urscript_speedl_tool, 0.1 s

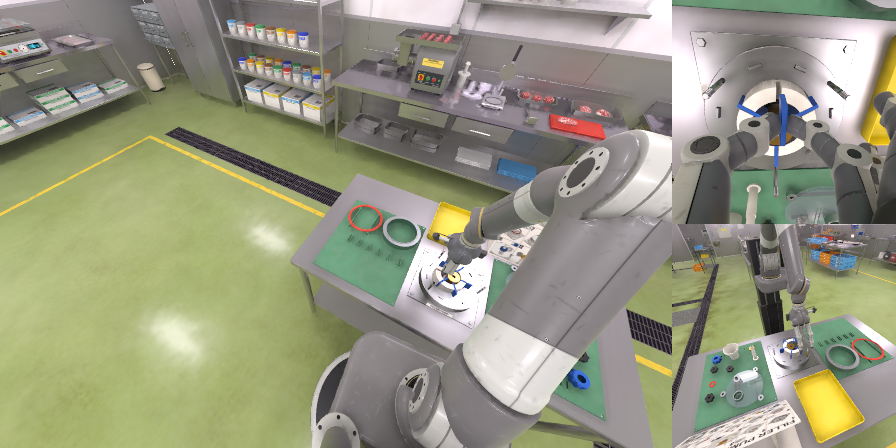R 428 770 396, 5 100 7, 50 -8 86, 1, tips 0 -14 175, 30 95 176, 0 10 178, -30 95 177. Base. Camera 911, 0 80 60, 100 0 0

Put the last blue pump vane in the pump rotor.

speedl(in_tool([0.000, -0.003, 0.047, 0.00, 0.00, 0.00]), a=5)
rq_move(255)
set_thumb([0.000, 0.000, 0.000])
set_index([0.000, 0.000, 0.000])
set_middle([0.000, 0.000, 0.000])
set_ring([0.000, 0.000, 0.000])
set_base([0.000, 0.000, 0.00])
